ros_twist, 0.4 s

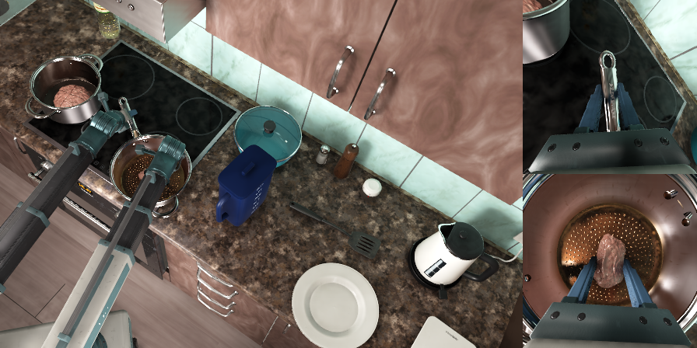R 601 -412 24, 16 27 -95, 85 -52 0, 47. L 826 -357 79, 64 -27 -72, 13 -88 45, 26. Camera -224 -445 1510, 46 -19 -87, -20 -97 10

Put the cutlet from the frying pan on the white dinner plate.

right_twist: {linear: {x: -0.001, y: 0.001, z: 0.013}, angular: {x: 0.11, y: -0.13, z: -0.11}}
right_gripper: {position: 0.046}
left_twist: {linear: {x: 0.000, y: 0.000, z: 0.000}, angular: {x: 0.00, y: 0.00, z: 0.00}}
left_gripper: {position: 0.000}
